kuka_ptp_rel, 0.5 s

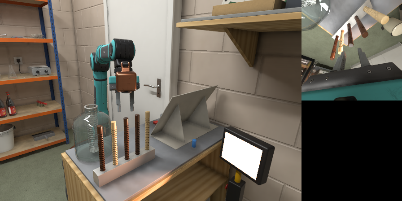R joints 17 9 76 -4 75 11, 784 -233 280, 30 -16 -94, 47 88 0, 37. Camera 1347 -599 517, -72 63 -29, 65 76 1

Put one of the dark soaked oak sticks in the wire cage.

PTP_REL {A1 0.01, A2 -0.22, A3 3.36, A4 -0.06, A5 -3.11, A6 0.21}
